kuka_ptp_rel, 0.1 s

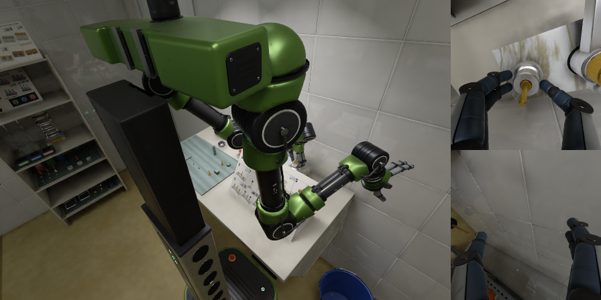R joints 24 -1 120 -6 -99 -5, 539 -437 294, 78 -37 -50, 51 -9 86, 126, tips 0 -75 146, 12 74 147, -12 74 147. L joints -29 32 50 -34 -87 -82, 597 -13 105, -5 -9 -99, 40 91 -10, 44, tips 0 31 145, 12 -30 147, -12 -29 147. Torso joints 770. Base. Camera -224 -471 939, 48 63 -61, 73 -67 -12

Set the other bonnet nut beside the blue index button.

L: PTP_REL {A1 0.36, A2 -2.02, A3 3.33, A4 2.37, A5 5.42, A6 -10.87}
L: GRIP(46.3)
